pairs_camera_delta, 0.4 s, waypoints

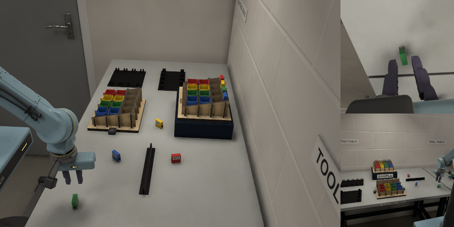R -286 189 884, -2 82 57, 100 -4 9, 22. Base. Camera 731, 2 -83 -55

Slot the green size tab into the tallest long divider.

position x=+0 y=+21 z=-27 rotation rx=-1.2 ry=-0.6 rz=-0.1 | base forward=+0 left=+0 turn_left=+0.0
